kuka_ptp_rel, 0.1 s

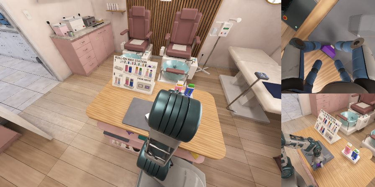R joints -75 82 2 137 0 40 -7, 363 128 912, 0 0 -100, 100 -1 0, 57, tips 0 -38 157, 38 0 157, 0 38 157, -38 0 158. Torso joints 596. Base. Camera 15 188 1567, 64 21 -74, 31 -95 0

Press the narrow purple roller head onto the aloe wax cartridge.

PTP_REL {A1 -0.31, A2 -0.14, A3 -0.60, A4 -0.24, A5 0.02, A6 0.76, A7 2.93}
GRIP(57.2)
